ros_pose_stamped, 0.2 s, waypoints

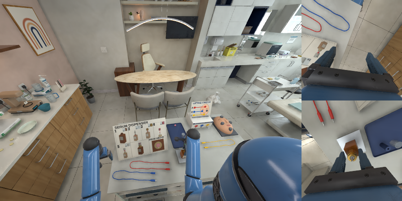R 362 -385 117, 0 0 -100, 92 -39 0, 41. L 471 197 145, 0 0 -100, 0 100 0, 94. Base. Camera 112 -26 900, 74 -24 -63, -31 -95 0
right_pose: {position: {x: 0.3619, y: -0.3847, z: 0.1166}, orientation: {x: 0.833, y: 0.554, z: -0.001, w: 0.002}}
right_gripper: {position: 0.0409}
left_pose: {position: {x: 0.4706, y: 0.1974, z: 0.1446}, orientation: {x: 0.000, y: -1.000, z: 0.000, w: 0.000}}
left_gripper: {position: 0.0940}
base: {forward: 0.0000, left: 0.0000, turn_left: 0.000}

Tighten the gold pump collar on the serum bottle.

right_pose: {position: {x: 0.3620, y: -0.3849, z: 0.1174}, orientation: {x: 0.691, y: 0.723, z: -0.001, w: 0.002}}
left_pose: {position: {x: 0.4707, y: 0.1973, z: 0.1444}, orientation: {x: 0.000, y: -1.000, z: 0.000, w: 0.000}}
base: {forward: 0.0001, left: 0.0000, turn_left: 0.000}
